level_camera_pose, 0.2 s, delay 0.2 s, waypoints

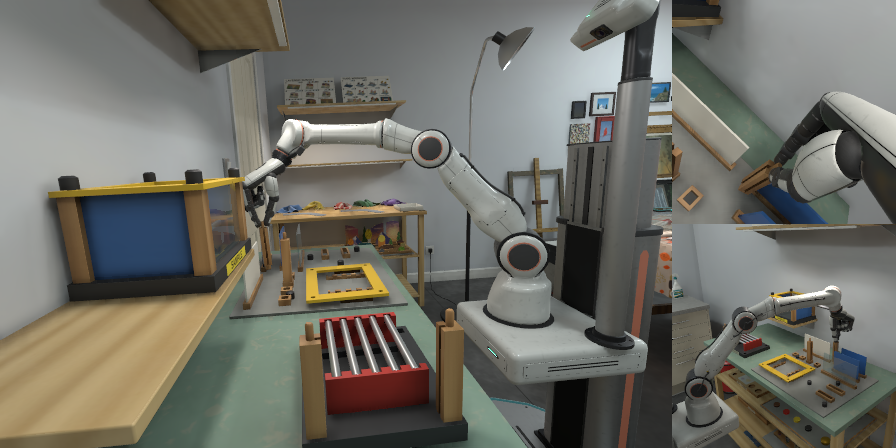R -239 161 1013, 0 100 0, -96 0 -30, 0, tips 21 52 176, 23 77 179, 9 64 89, -14 60 80, -31 59 72. Base. Camera 342, -1 18 98, 100 5 0
R440540503500600500404500470000t500500500i500500500m500500500r500500500l500500500 B500500500

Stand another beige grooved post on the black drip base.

R440538503500600500404500472000t501512497i502487495l501500500 B500500501
